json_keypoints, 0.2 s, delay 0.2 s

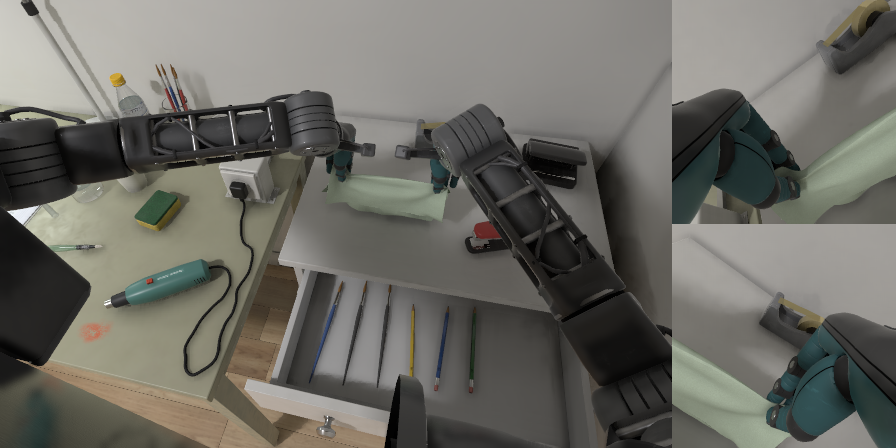R 590 -202 970, 1 1 -100, 100 0 1, 0, tips 15 33 124, 21 46 124, 4 45 124, -12 47 122. L 587 -23 968, 0 0 -100, -100 0 0, 0, tips 14 -36 125, 22 -50 126, 5 -48 126, -12 -47 122. Base. Camera 70 -158 1523, 57 17 -80, 22 -97 -5
{"right": {"points": [589.2, -202.3, 1090.2, 580.0, -201.5, 970.1, 600.0, -201.5, 970.3], "thumb": [15.1, 32.7, 123.9], "index": [21.4, 45.9, 124.1], "middle": [3.9, 45.4, 124.5], "ring": [-12.3, 46.9, 121.9]}, "left": {"points": [587.6, -23.3, 1087.8, 577.5, -23.4, 967.8, 597.5, -23.5, 967.8], "thumb": [14.3, -35.8, 125.2], "index": [21.5, -50.2, 125.7], "middle": [4.8, -48.2, 126.4], "ring": [-12.3, -46.7, 121.8]}, "base": [0.0, 0.0, 0.000]}

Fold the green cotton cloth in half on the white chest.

{"right": {"points": [564.7, -202.8, 1073.0, 555.3, -202.1, 952.9, 575.3, -202.0, 953.0], "thumb": [15.9, 46.2, 119.9], "index": [19.9, 38.6, 121.2], "middle": [4.3, 42.3, 122.7]}, "left": {"points": [562.8, -24.0, 1068.6, 552.5, -24.1, 948.6, 572.5, -24.2, 948.5], "thumb": [16.5, -54.4, 118.3], "index": [20.1, -40.0, 121.6], "middle": [4.9, -42.2, 123.4], "ring": [-12.3, -46.6, 121.8]}, "base": [-0.1, 0.0, 0.000]}
